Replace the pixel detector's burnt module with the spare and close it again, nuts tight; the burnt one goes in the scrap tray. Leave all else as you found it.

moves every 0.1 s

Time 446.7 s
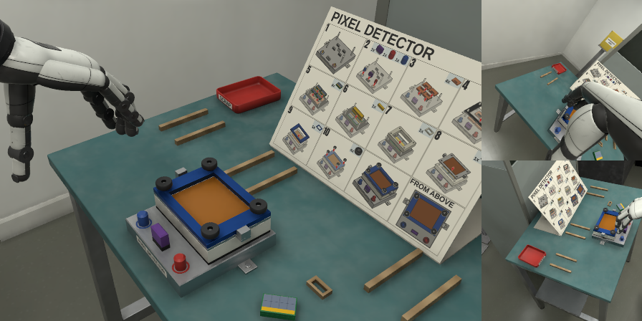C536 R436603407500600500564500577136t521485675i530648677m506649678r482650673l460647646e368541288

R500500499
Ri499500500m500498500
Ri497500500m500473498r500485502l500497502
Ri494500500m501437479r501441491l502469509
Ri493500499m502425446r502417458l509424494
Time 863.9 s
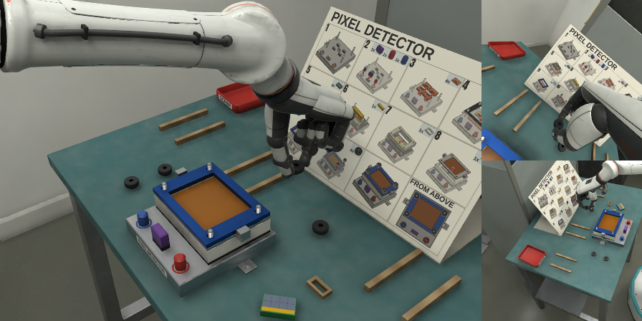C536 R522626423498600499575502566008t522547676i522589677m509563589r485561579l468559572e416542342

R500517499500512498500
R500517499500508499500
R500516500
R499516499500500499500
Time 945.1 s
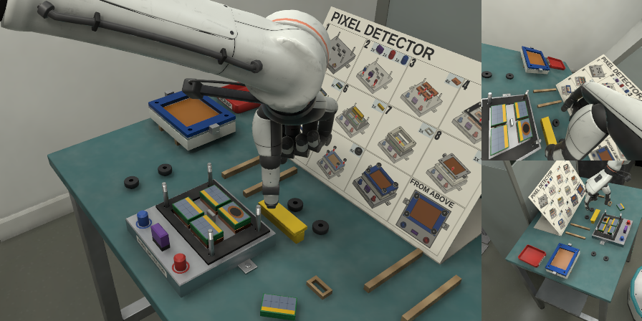C536 R513622412499600499524501597058t522511677i522619678m509562606r486557594l470556585e422523341

R497497499500518499500t500504500i500496500
R496497499500518499500t500504500i500497500
R496497499500518499500t500504500i500496500
R496496499500519499500t500504500i500497500
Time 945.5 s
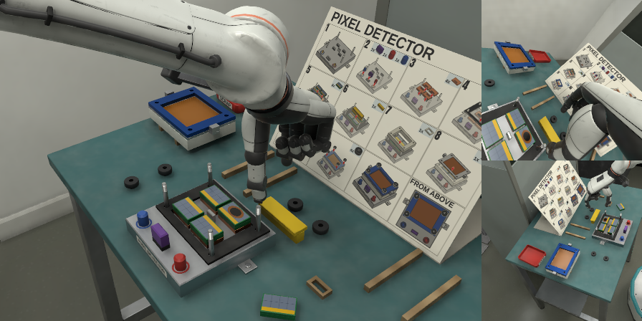C536 R511621411499600500550501587051t522516677i522615678m509562606r486557594l470556585e413521338

R495497499500518499500t500504500i500495500
R495497499500518499500t500504500
R495497499500518499500t500504500i500496500
R495497498499518500500t500504500
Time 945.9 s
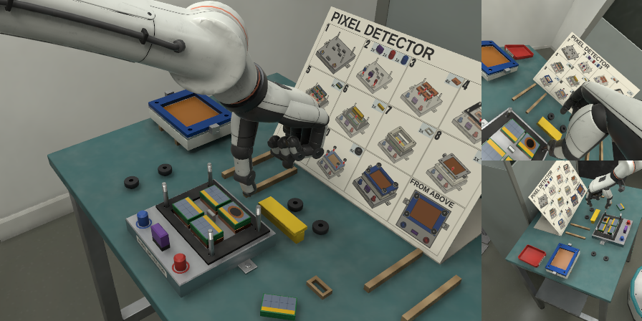C536 R510620411499600501573500569044t522521677i522610678m509562606r486557594l470556585e406520335

R494498498499518500500t500504500i500496500
R495497499499518499500t499504500
R495498499499518499500t500504499i500494499m500500499r500500499l500500499
R496499498499518500500t501512498i501487498m500500496r500500496l500500497
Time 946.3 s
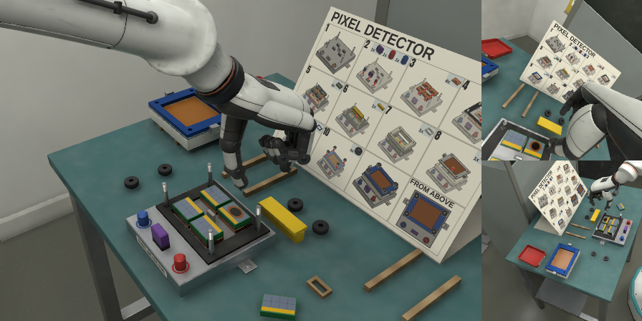C536 R508619411500600501589500546035t522527676i522604678m509562605r486557594l470556584e402520333

R495500498499518500500t500504500i499496500m501500500r499500500l499500500
R495499498499518500500t499499501i499501501m500500501r500500501l500500501
R495499498499518500500t500504500i500496500m500500499r500501500l500500499
R495499498499518500500t500501500i500498500m500500501r500500501l501500500
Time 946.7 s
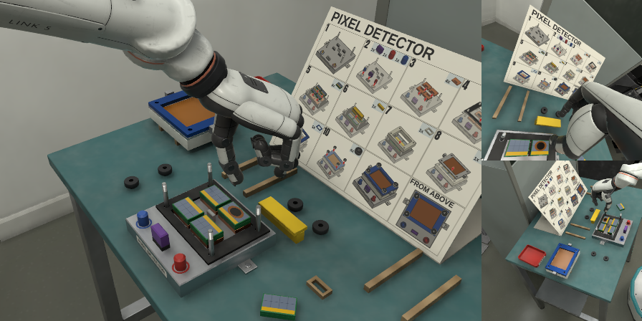C536 R506619410499600501598500519026t522532676i522599678m509562603r486557593l470556583e401520333

R495500498499519500500t500503500i500497500m500500501r500500501
R495501498498519500500t501509498i501491498m500500499r500500498l500500499
R495501498498519500500t500504500i500496500m500501501r500500501l500500501
R495500498499518500500t499502501r500500501l500500501
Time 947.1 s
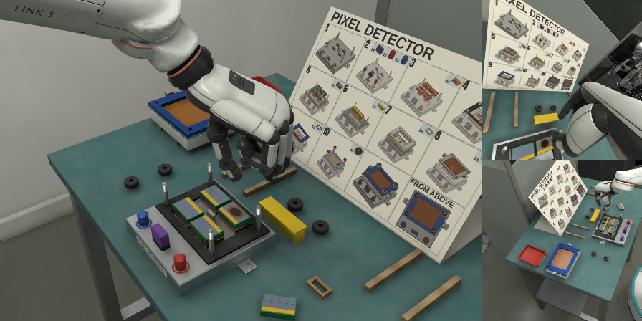C536 R504619409500600501600500490019t522538676i522594678m509562605r486557593l470555584e403520335

R494500498499518501500t499498501r500500501
R494501498499518501500t501509498i501491498m500500497r500500497l500500498
R495501499499518501500t500502500i499499500m499500500r500500499l501500500
R495501498499519501500t500509498i500492498m500500498r500500498l501500499
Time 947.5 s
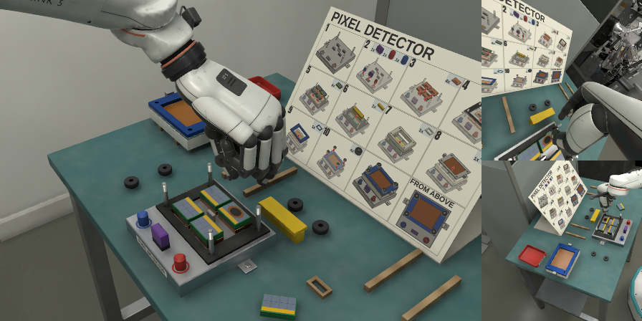C536 R501619409500600501593500463014t522541676i522591677m509562604r486557592l470555584e406520339

R495500498499519501500t499497501i499504501m500500502r500500502l500500501
R495501498499519501500
R495501498499518501500
R495502498499518501500
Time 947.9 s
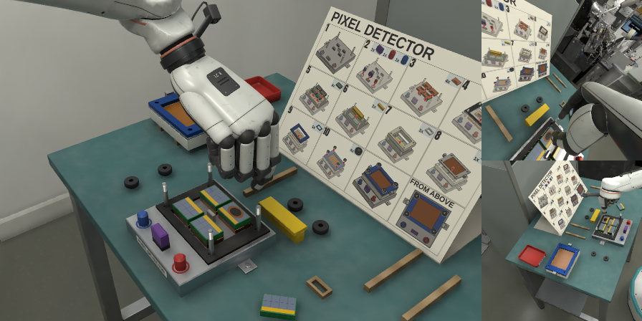C536 R499620408500600501579500438017t521539676i522594678m509562605r486557594l470556584e410521345

R495502498499519501500
R495502499499519501500
R495502499500518501500
R496504499500518501500
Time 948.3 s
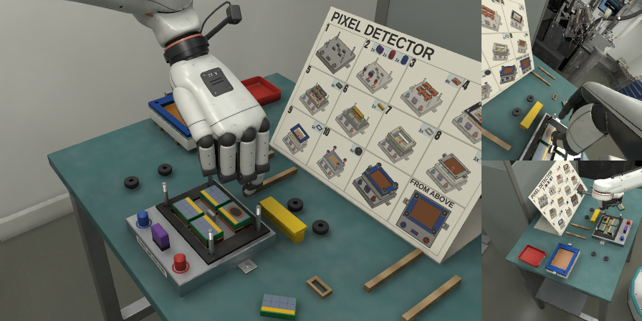C536 R497620408501600501558501419017t521539676i522594678m509562606r486557594l470556584e414523351

R497504499499519501500
R497505499499518501500
R498505499500518501500
R498504499500518501500
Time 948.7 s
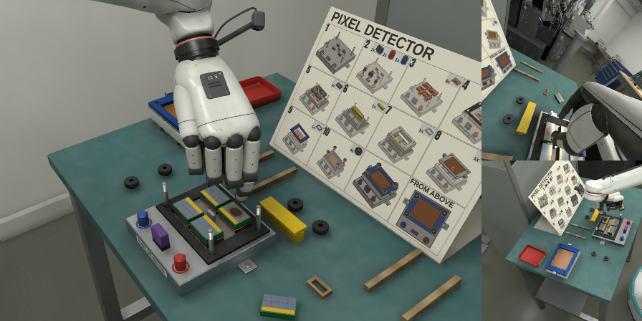C536 R496623408501600501533501406017t521539676i522594678m509562606r486557594l470556584e420526358

R498503499500519501500
R499503499500519501500
R499504498500518501500
R500504499500518500500
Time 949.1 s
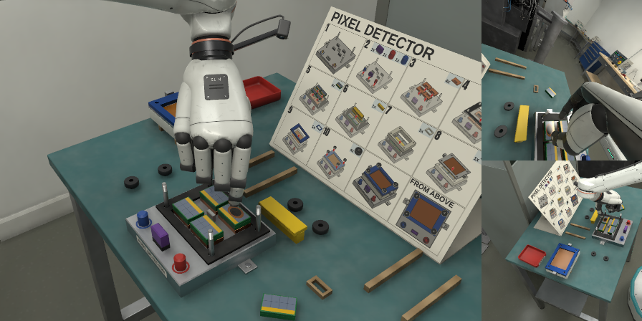C536 R496624407500600501505501400017t521539676i522594678m509562606r486557594l470556584e425529363

R500504499500518500500
R500504499500518501500
R500504498500518501500
R500504498501518500500
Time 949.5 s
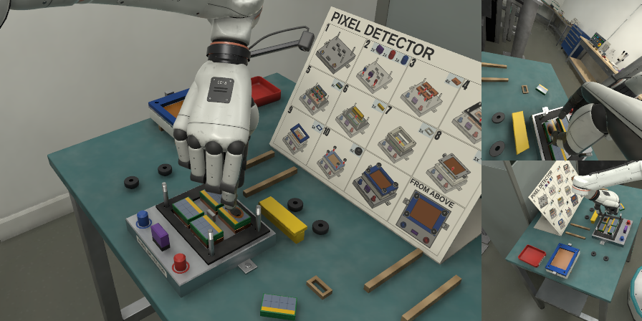C536 R496626407500600500476500403017t521539676i522594678m509562606r486557594l470556584e431533367

R499504499501518500500
R499503499500518500500
R500502498500519500500
R500502499501519501500
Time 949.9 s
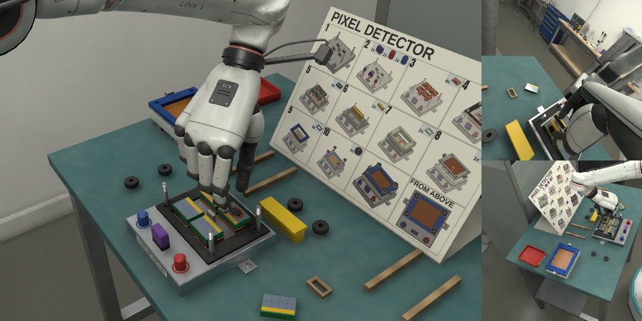C536 R496628407501600500453500412017t521539676i522594678m509562606r486557594l470556584e436536369

R500503499501518501500
R499503499500518500500
R499502499500518500500
R499501499501518500500
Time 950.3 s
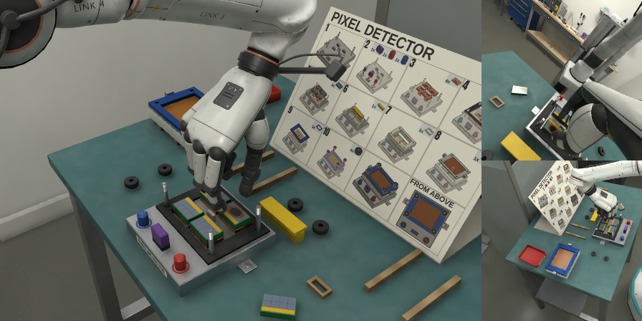C536 R495629407500600500427500431017t521539676i522594678m509562606r486557594l470556584e441538368

R500502499501517500500
R500501499501510500500
R500501499
R500501499
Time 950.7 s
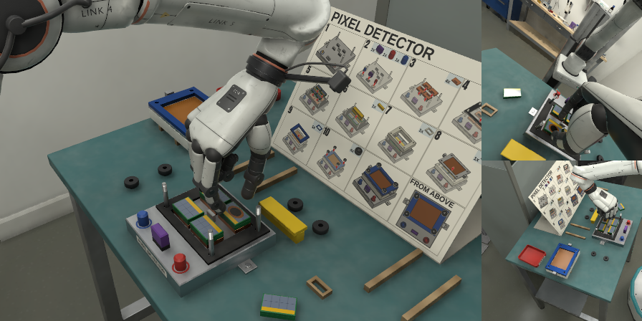C536 R496630407501600500419501441017t521539676i522594678m509562606r486557594l470556584e443539367

R500501499
hold
hold
R499499499
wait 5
R500501499
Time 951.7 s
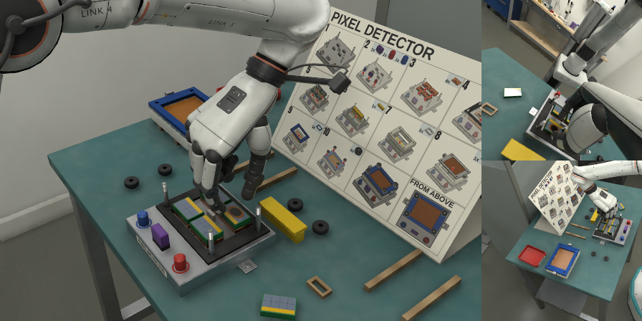C536 R496630407501600501419501441017t521539676i522594678m509562606r486557594l470556584e443539367

R500504499
R500505499
R499504499
R499504499
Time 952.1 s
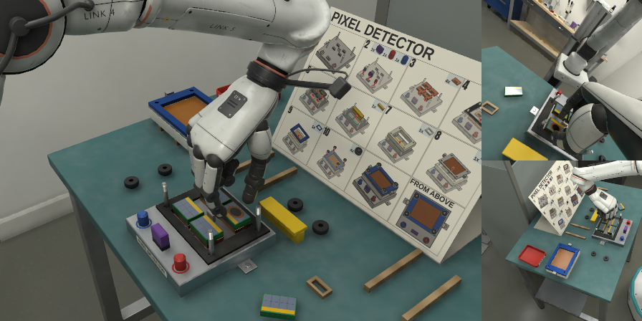C536 R496633407501600501419501441017t521539676i522594678m509562606r486557594l470556584e443539368

R500504500
R500505500
R500504499
R500504499
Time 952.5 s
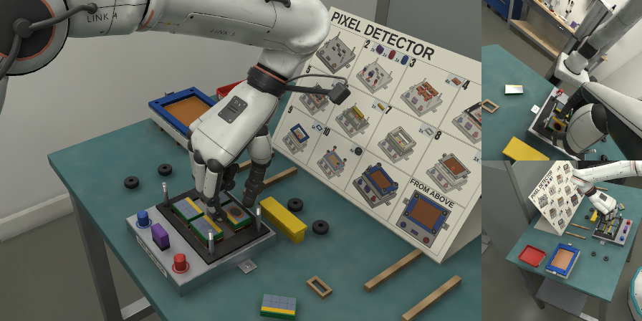C536 R496635407501600501419501441017t521539676i522594678m509562606r486557594l470556584e444540368

R500503499
R499503499
hold
R499500500
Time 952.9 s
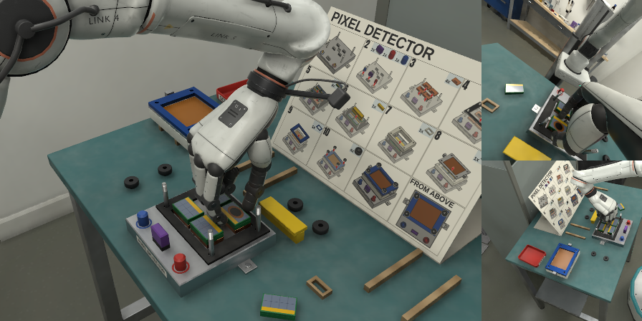C536 R496636407501600501419501441017t521539676i522594678m509562606r486557594l470556584e444540368

hold
R500500500
R500501499
hold
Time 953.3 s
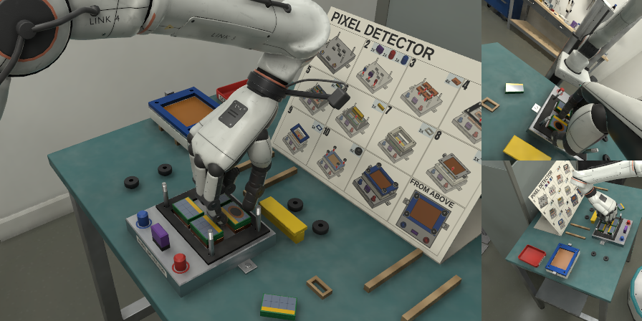C536 R496637407501600501419501441017t521539676i522594678m509562606r486557594l470556584e444541369

R499501499
hold
R500500500
R500500499
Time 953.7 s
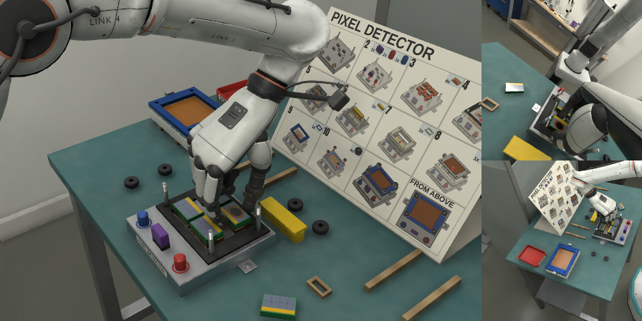C536 R496637407501600501419501441017t521539676i522594678m509562606r486557594l470556584e444541369

R500501499
R500501499
R500501500
hold
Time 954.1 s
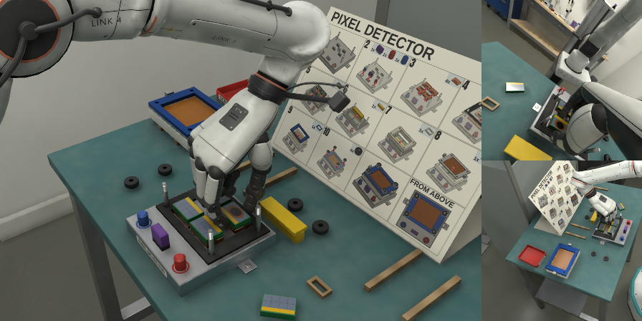C536 R496638407501600501419501441017t521539676i522594678m509562606r486557594l470556584e444541369

hold
R498499499
R497499498t501501500i500499500
Rt501506499i501495499m500500498r500500498l501500499
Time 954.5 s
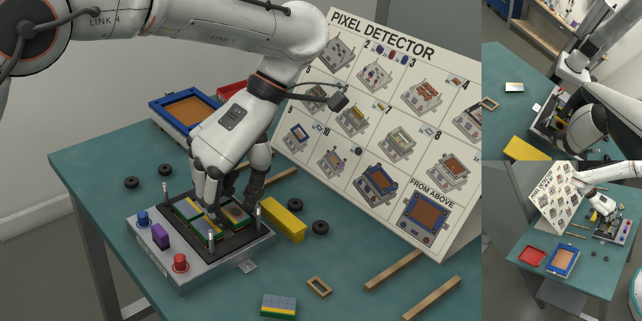C536 R496638407501600501419501441016t521539676i522592678m509562605r486557594l470556584e444541369

Rt501513497i501489497m500499495r500500496l501500496
Rt502519495i502483495r500500496
Rt501518495i502483495m500500495r500500496l501501496
Rt501518495m500500495r500500496l501501496
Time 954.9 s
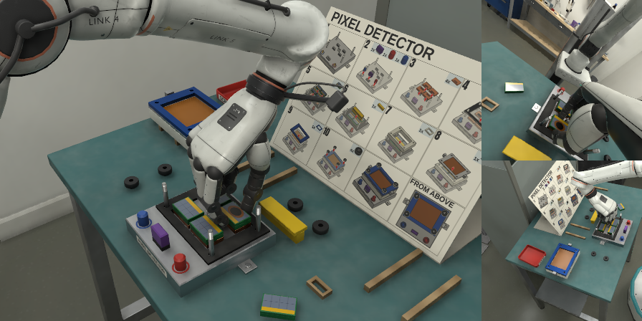C536 R496638407501600501419501441012t521542676i522590677m509562599r486557589l470556579e444540368

Rm500500496r500501496
Rm500500496r500501496l500501497
Rt502518495m500500496r500501496l500501497
Rm500500496r500501496l500501497
